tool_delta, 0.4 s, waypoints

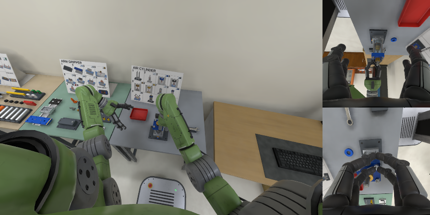R 19 667 331, -1 100 0, -19 0 -98, 0, tips 19 -6 146, 18 5 145, -18 8 146, -18 -8 146. L -216 629 380, 64 76 -10, 15 0 99, 126, tips 18 74 147, 18 -74 147, -18 -74 147, -18 74 147. Base. Camera 831, 0 81 59, 100 0 0

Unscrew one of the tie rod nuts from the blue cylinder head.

R501499503500501500520t500487501i500514501m500511500r500489500 L500501500 B500500500
